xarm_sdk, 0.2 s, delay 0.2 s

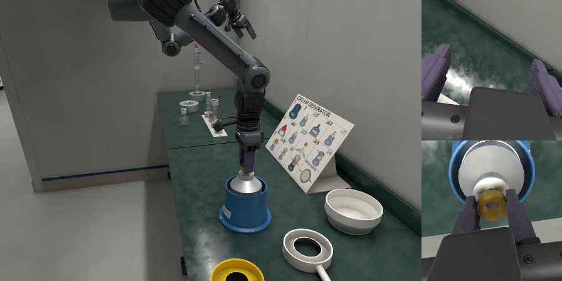R 289 -529 197, 0 0 -100, -1 -100 0, 34. L 574 334 501, 61 25 -75, 40 -92 2, 94. Base. Camera 18 -1290 642, 19 89 -41, 98 -21 -2
right.set_servo_cartesian([289.2, -529.4, 197.4, -179.9, 0.2, -0.3])
right.set_gripper_position(311)
left.set_servo_cartesian([573.5, 334.4, 501.2, 178.7, -41.2, 24.2])
left.set_gripper_position(850)
base.move(0.0, 0.0, 0.0)

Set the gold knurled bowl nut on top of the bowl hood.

right.set_servo_cartesian([289.9, -529.6, 196.0, -180.0, 0.1, -0.4])
right.set_gripper_position(259)
left.set_servo_cartesian([573.6, 334.3, 501.2, 178.7, -41.2, 24.2])
base.move(0.0, -0.1, 0.0)
